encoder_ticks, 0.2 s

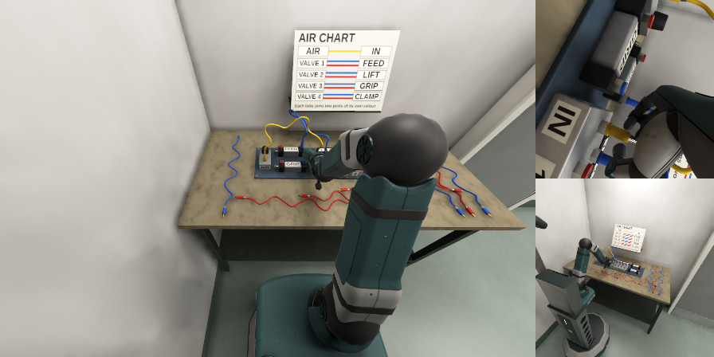R joints 3 20 127 -35 -72, 639 -62 927, 64 -61 -47, 70 72 1, 13, tips 17 27 107, 18 66 108, 6 44 68. Torso joints 524. Base. Head 0 49. Camera 18 172 1473, 66 0 -75, -1 -100 0
2087,2271,3495,1649,1229,13,17,27,107,18,66,108,6,44,68,524,0,0,2048,2043,2601

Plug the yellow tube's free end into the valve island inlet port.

2087,2272,3495,1648,1229,11,18,28,107,18,65,108,6,43,73,524,0,0,2048,2043,2601
